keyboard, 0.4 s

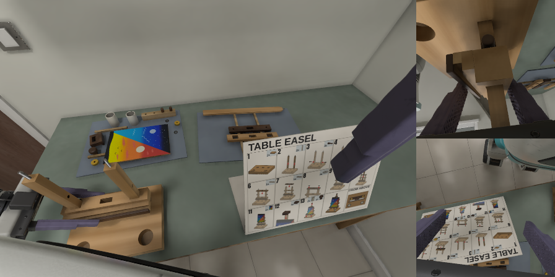R 200 142 73, 0 100 0, -99 0 17, 128. L -303 476 152, 81 57 15, -18 -1 98, 62. Base. Head 10 50. Camera 1364, 0 77 64, 100 0 0

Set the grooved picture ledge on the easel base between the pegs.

L> a1 f8 x10
